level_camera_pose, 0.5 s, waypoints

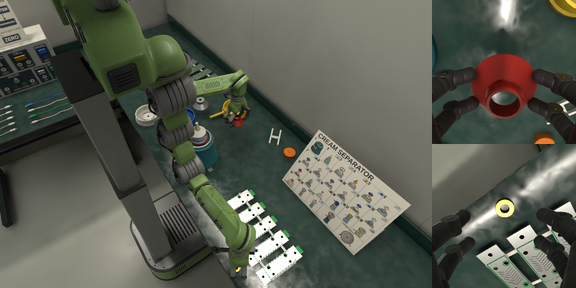R 54 1053 316, 0 100 0, 1 0 100, 74, tips 19 -45 146, 18 45 146, -18 45 146, -18 -45 147. L 82 1013 993, 0 100 0, 77 0 64, 57, tips 18 37 137, 18 -36 136, -18 -37 136, -18 36 136. Base. Camera 1919, -2 77 64, 100 2 0
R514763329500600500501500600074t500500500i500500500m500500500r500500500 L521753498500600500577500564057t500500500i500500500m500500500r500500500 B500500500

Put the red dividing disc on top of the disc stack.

R514763329500600500501500600075i500501500m500501500r500499500 L494721481500600500577501564042t500494499i500510498m500510498r500492498
